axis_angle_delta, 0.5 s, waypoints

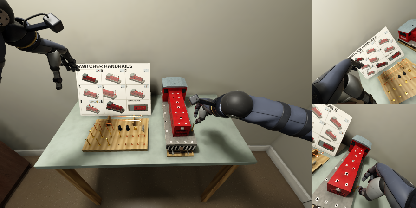R 512 -181 964, 8 16 -98, 99 -11 7, 8, tips 16 30 124, 15 63 125, 6 43 73, -10 42 64, -21 40 58. L 539 288 1153, 0 0 -100, -100 0 0, 96, tips 15 12 123, 21 -106 124, 4 -106 125, -13 -107 122, -28 -104 102. Base. Camera 135 -2 1372, 76 -2 -65, -2 -100 0

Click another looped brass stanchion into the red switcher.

right position: -0.1 1.3 2.2; rotation: 0.14 0.24 -0.96 0.1; gripper: 0.8; thumb: 0.0 0.0 0.0; index: 0.0 0.0 0.0; middle: 0.0 0.0 0.1; ring: 0.0 -0.2 0.2; little: 0.0 -0.1 0.2
left position: 0.0 0.0 0.0
base: 0.0 0.0 0.0
